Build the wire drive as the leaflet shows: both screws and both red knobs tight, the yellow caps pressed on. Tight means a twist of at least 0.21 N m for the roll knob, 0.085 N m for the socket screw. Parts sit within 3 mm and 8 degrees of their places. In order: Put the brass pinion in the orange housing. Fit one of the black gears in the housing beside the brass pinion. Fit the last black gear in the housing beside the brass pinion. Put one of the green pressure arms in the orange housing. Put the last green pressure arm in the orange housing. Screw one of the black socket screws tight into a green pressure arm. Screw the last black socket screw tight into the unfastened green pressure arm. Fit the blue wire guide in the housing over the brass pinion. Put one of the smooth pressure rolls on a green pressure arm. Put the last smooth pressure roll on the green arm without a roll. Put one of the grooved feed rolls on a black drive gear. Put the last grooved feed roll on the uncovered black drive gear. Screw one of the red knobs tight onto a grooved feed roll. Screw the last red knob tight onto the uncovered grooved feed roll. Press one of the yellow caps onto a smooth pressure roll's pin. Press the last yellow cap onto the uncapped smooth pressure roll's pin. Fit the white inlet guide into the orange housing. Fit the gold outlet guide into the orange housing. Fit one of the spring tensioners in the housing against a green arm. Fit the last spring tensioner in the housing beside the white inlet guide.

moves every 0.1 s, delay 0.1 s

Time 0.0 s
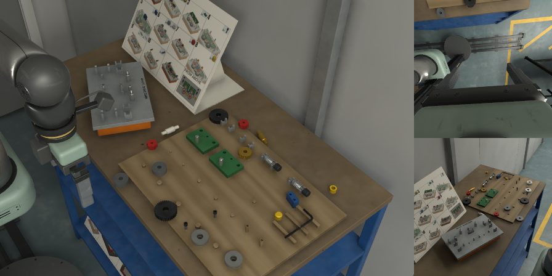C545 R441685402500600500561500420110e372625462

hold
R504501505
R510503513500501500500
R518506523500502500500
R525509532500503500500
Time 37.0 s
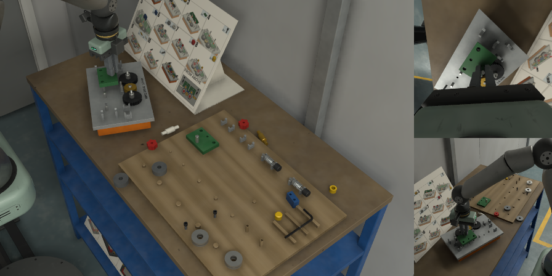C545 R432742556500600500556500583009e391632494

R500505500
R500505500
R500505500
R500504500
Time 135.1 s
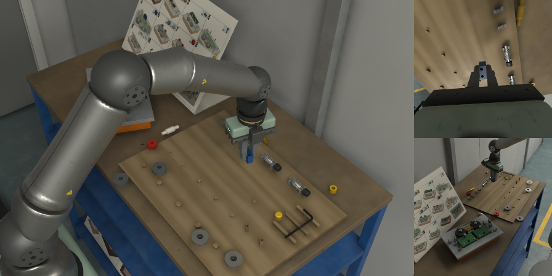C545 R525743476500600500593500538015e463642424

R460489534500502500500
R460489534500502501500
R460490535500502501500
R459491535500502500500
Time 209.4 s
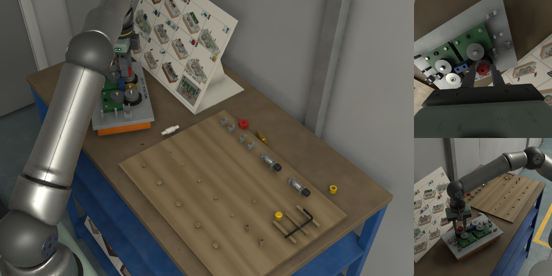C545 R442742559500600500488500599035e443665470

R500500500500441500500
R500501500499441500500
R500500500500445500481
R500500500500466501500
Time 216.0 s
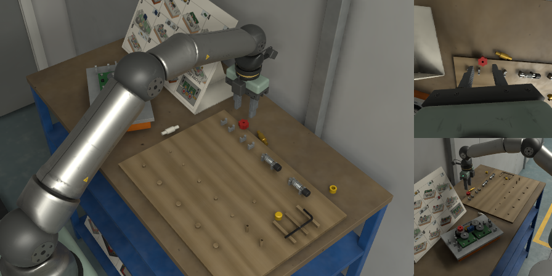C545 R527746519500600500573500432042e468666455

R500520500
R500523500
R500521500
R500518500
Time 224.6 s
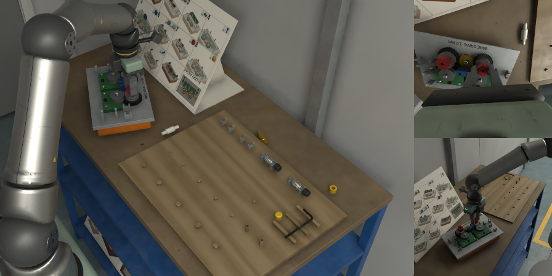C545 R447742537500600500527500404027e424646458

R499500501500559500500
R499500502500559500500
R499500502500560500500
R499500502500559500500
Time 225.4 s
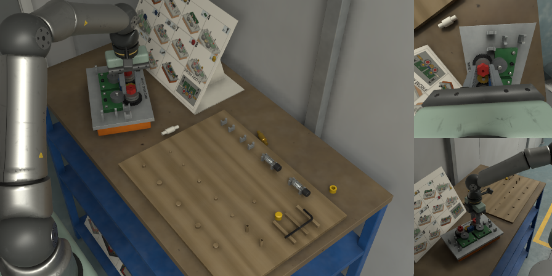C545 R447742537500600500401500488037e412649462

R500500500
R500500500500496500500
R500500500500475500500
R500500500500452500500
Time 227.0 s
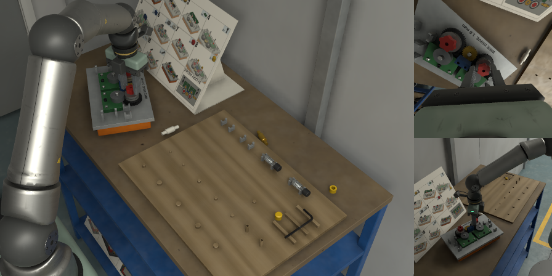C545 R447742537500600500594500467035e433646456

R500501500500441500500
R500501500500441500500
R501500500500441500500
R500500500500441500500
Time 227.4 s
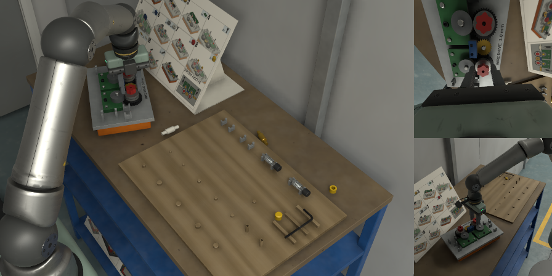C545 R447743537500600500590500543035e437647455

R500500500500442500500
R500500500500441500500
R499500500500441500500
R500500500500441500500
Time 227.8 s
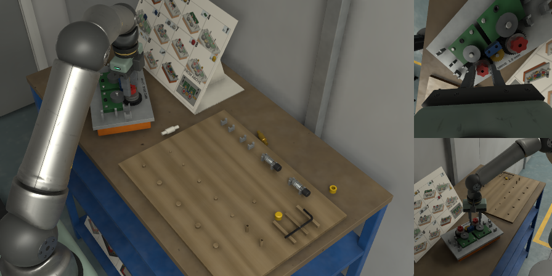C545 R447743537500600500522500598035e444648454

R500500500500441500500
R500500500500445500481
R500500500500466500500
hold
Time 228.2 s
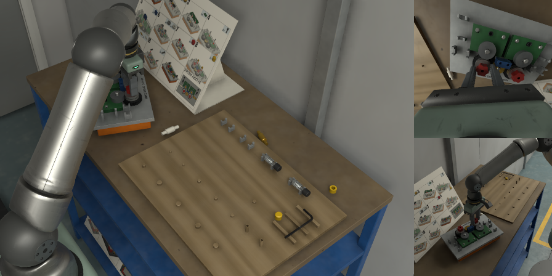C545 R447743537500600500439500580027e451651453

hold
R499500502500504500500
R499500502501525500500
R499500501501548500500
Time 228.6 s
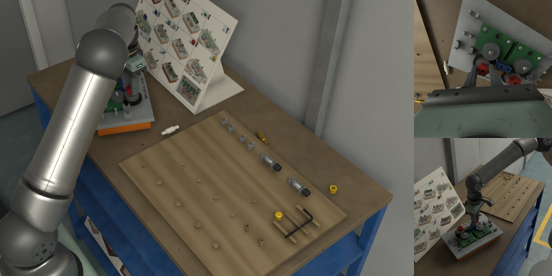C545 R447743537500600500437501577027e450651453

R499500501501558500500
R499500502501560500500
R499500502500560500500
R499500502501561500500
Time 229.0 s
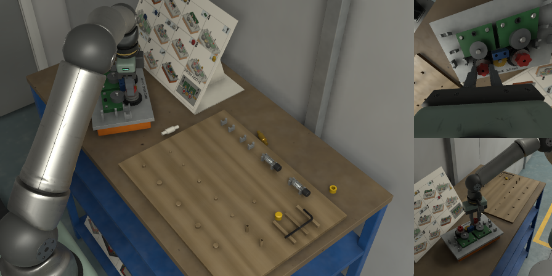C545 R447743537500600500505500600027e445649454

R499500502501561499500
R499500502500560500500
R499500502501560500500
R499500502501561499500
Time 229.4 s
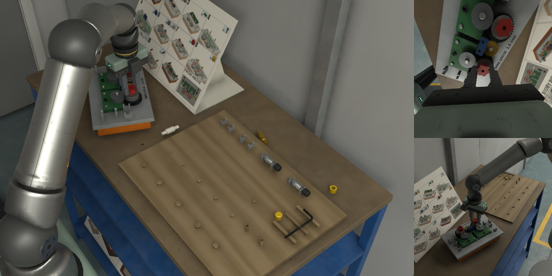C545 R447743537500600499587500549027e437647455

R499500502501561500500
R499500502501560500500
R499500502500560499500
R499499502500561499500
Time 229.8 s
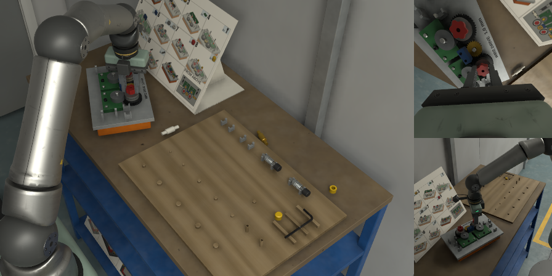C545 R447743537500600499592500462027e430646457

R499499501501560499500
R499499501501560499500
R499499501500560499500
R499499502500561500500
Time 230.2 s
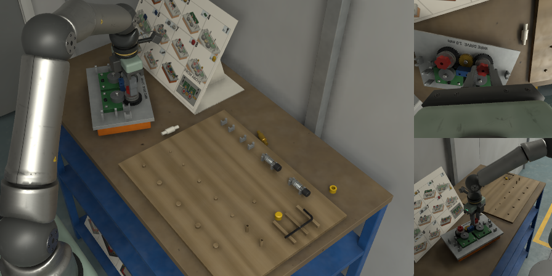C545 R447743537500600500538500408027e426646458

R499499502500561500500
R499499501500560499500
R499499501500560499500
R499499501500560500500
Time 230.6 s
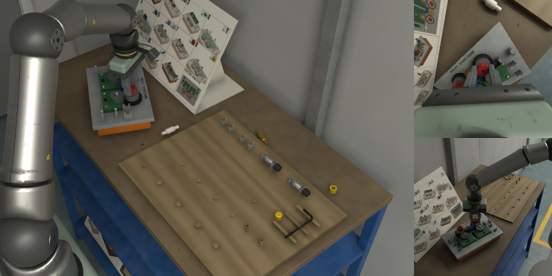C545 R447743537500600500451500413027e419647459

R499499502501560500500
R499499502501556500500
R499499502500535500500
R499499502500513500500
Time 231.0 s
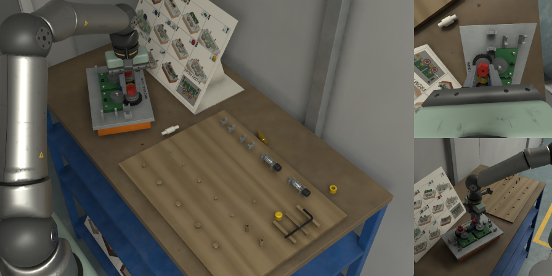C545 R447743537500600500401500487027e412649462

R499499502501503500500
hold
hold
R500500500500500500500
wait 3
R500500500500500500510
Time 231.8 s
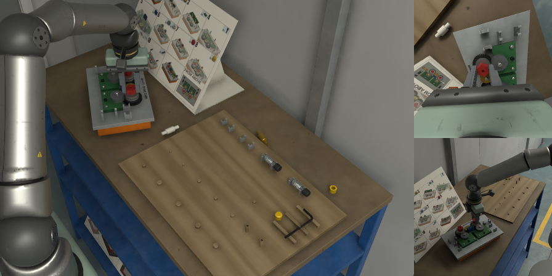C545 R447743537500600499400500492027e412649462

R500500500500500500508
hold
hold
R500500500500499500500
R500500501501481500500
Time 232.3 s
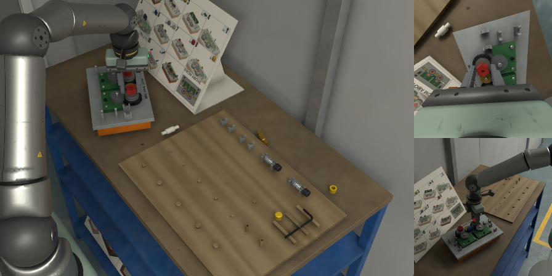C545 R447743537500600499400500492035e412649462

R500499502501458500500
R500498501500446500500
R500499500500443500500
R500500500500443500500
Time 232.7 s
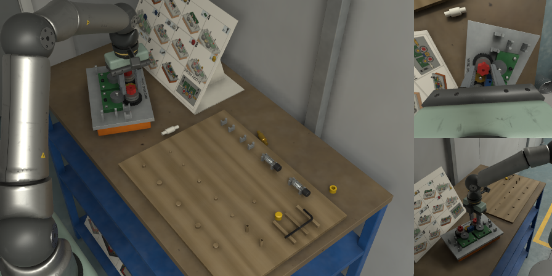C545 R447742537500600500425500434035e418647460

R500500500500443500500
R500500500500443500500
R500500500500442500500
R500500500500442500500
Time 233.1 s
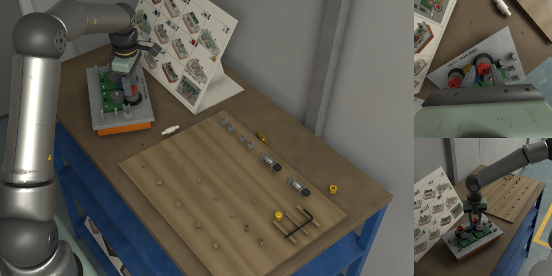C545 R447742537501600500502500400035e424646458

R500500500499443500500
R500500500499443500500
R500501500500443501500
R500500500500443501500
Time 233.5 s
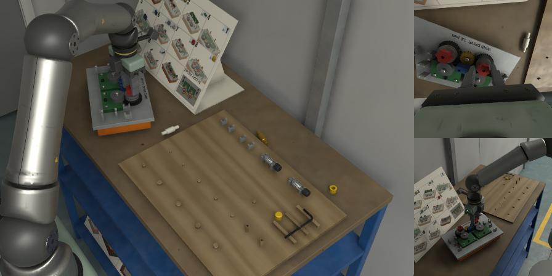C545 R447742537500600500578500437035e430646456

R500500500500443500500
R500500500500443500500
R500500499500443500500
R500500500500443500500
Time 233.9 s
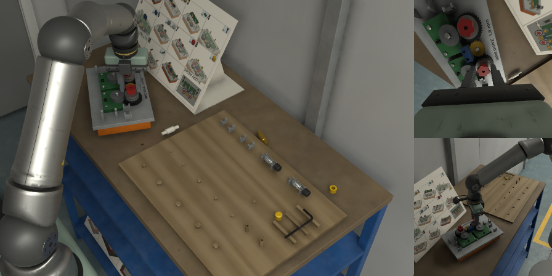C545 R447742537500600500600500508035e435647455

R500500500500442500500
R500500500500443500500
R500500500500443500500
R500501500500443500500
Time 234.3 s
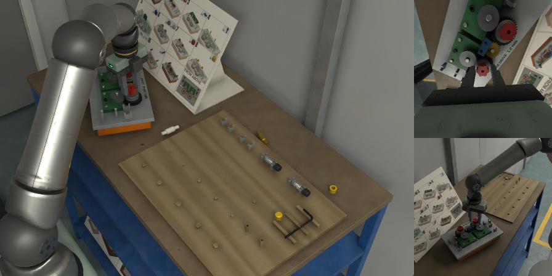C545 R447742537500600500558500582035e442648454

R500501500500443500500
R500500500500443500500
R500500500500442500500
R501500500500443500500
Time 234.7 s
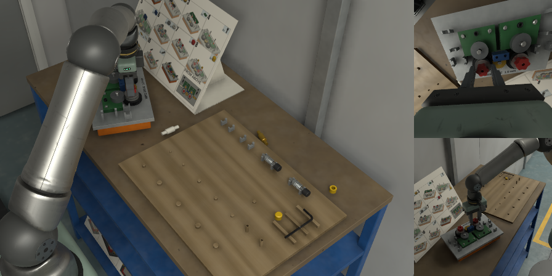C545 R447743537500600500475500597035e449650453

R500500500500445500481
R500500500500462500500
R500500500500485500500
hold
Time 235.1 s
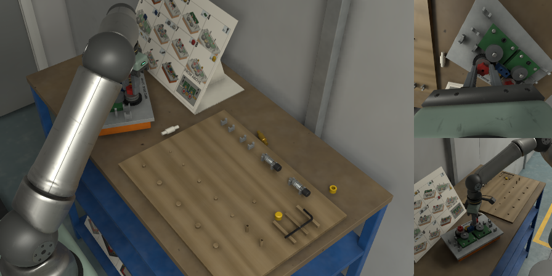C545 R447743537501600500414501551027e455653452

R499500501500502501500
R499500501500521500500
R499500501501544500500
R499500501501557500500
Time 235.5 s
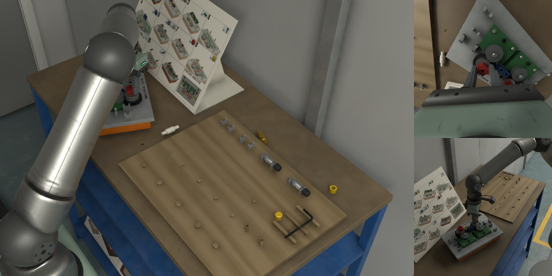C545 R447743537500600500427500568027e453652453

R499500501500560500500
R499500501501560500500
R499500501501560499500
R499500501500560500500
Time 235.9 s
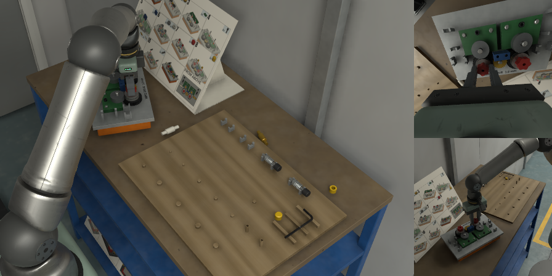C545 R447743537500600500507500600027e445649454

R499500502501560500500
R499500502501561500500
R499500502501561500500
R499500502501560499500
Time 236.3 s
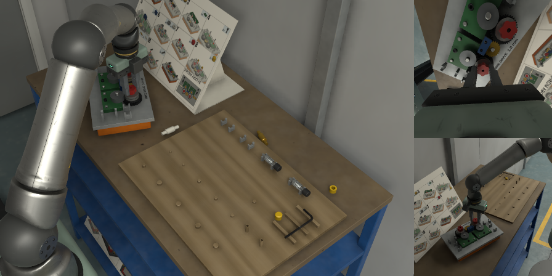C545 R447743537500600500575500566027e440647454

R499500502500560499500
R499499502500561499500
R499499502501560499500
R499499502501560499500
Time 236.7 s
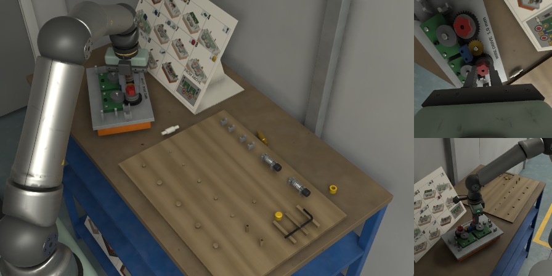C545 R447743536500600499598500481027e433646456

R500499502501560499500
R500499502500560499500
R500499502500560499500
R500499502500560499500
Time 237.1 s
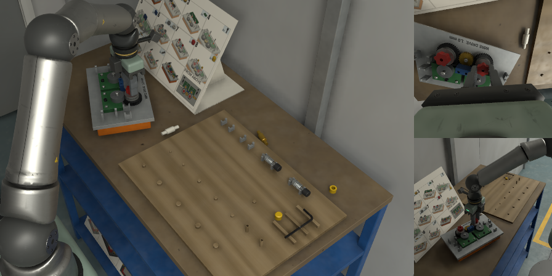C545 R447743537500600500536500407027e425646458

R500499502500560499500
R500499502500560500500
R500499501501560500500
R500499501501560500500
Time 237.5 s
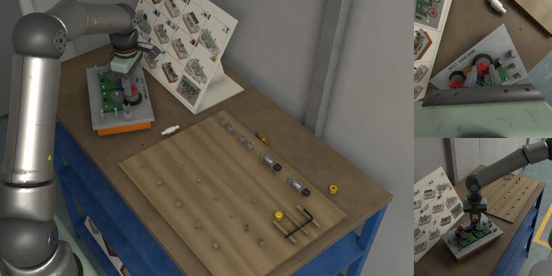C545 R447743537500600500450500413027e419647459

R500499501500561499500
R500499501500560499500
R500499501501558499500
R499499501501539499500
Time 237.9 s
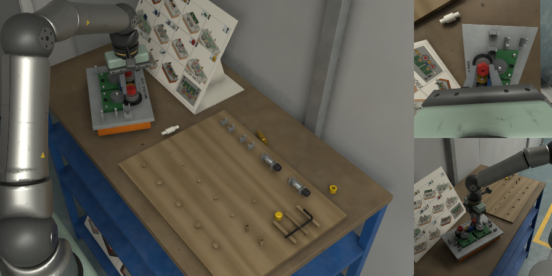C545 R447743537500600499403500475027e414648461

R499499501500515499500
hold
hold
R500500500500500500500
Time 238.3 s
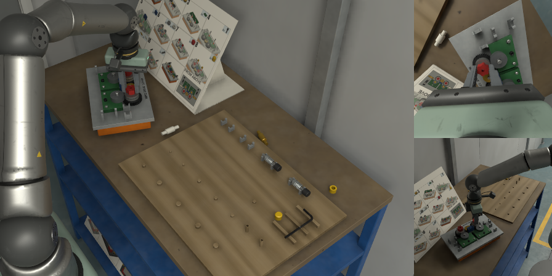C545 R447743537500600500401500510027e412649462

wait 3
R499500500500500500510
R499500500500500500508
R500500500
hold
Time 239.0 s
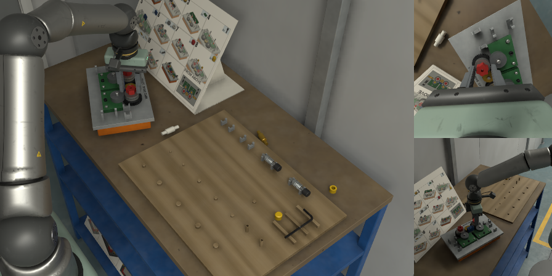C545 R447743537500600500401500511035e411649462

R501500500500494500500
R500499501500472500500
R500499501500451500500
R500499500500442500500
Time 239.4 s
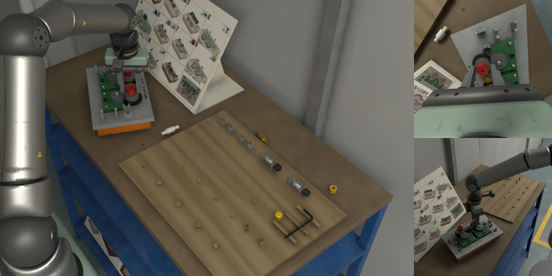C545 R447743537500600500400500492035e413648461

R500500500500441500500
R500500500500441500500
R500500500500441501500
R500500500500441501500
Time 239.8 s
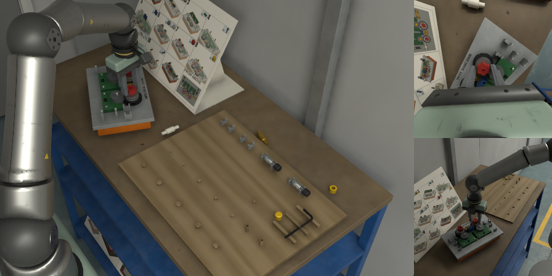C545 R447743537501600500443500418035e419647459

R500500500500441500500
R500500500500442500500
R500500500500442500500
R500500500500441500500
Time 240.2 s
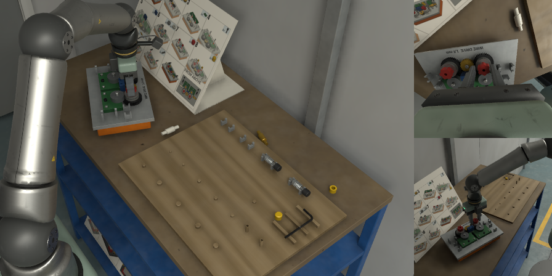C545 R447743537500600500539500408035e428646457

R500500499500441500500
R500500500499441500500
R500500500499441500500
R500500500500441500500
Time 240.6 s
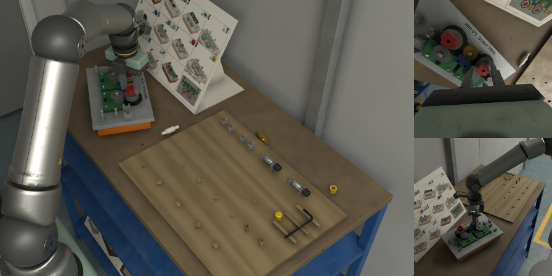C545 R447742537500600500593500463035e432646456

R500500500500441500500
R500500500500441500500
R500501500500441500500
R500500500500441500500
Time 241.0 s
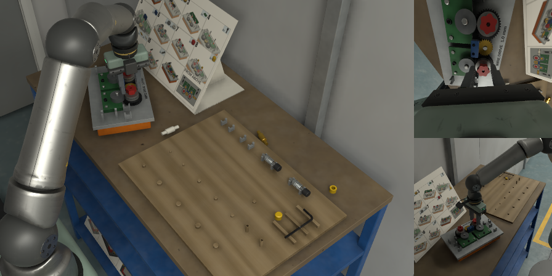C545 R447743537500600500580499559035e441647454

R500500500499441500500
R500500500499441500500
R500500500500441500500
R500500500500441500500
